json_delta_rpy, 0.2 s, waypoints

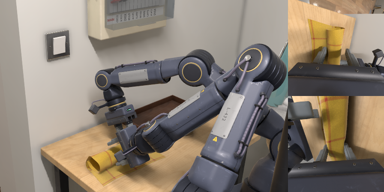R 492 15 44, -52 1 -86, 86 -1 -52, 46. L 449 110 65, 78 0 -62, 62 0 78, 56. Base. Camera -320 760 722, 65 -64 -42, -69 -72 4

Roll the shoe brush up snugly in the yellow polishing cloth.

{"right": {"position": {"x": -3.0, "y": 0.7, "z": 1.3}, "rotation": {"roll": 0.2, "pitch": -8.5, "yaw": 0.5}, "grip": 0.33}, "left": {"position": {"x": 0.2, "y": 11.9, "z": 6.7}, "rotation": {"roll": -0.1, "pitch": 8.1, "yaw": 0.0}, "grip": 0.66}}
